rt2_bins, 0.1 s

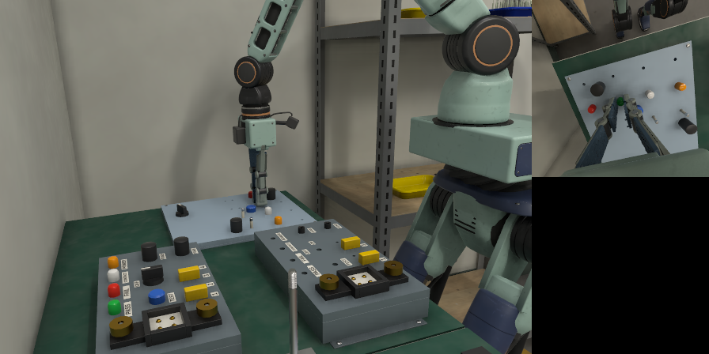R 415 -222 24, 0 0 -100, 1 100 0, 14. Base. Camera 713 704 348, -31 -91 -28, -94 33 -3

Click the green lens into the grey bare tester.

0 128 128 130 128 128 128 255 128 128 128
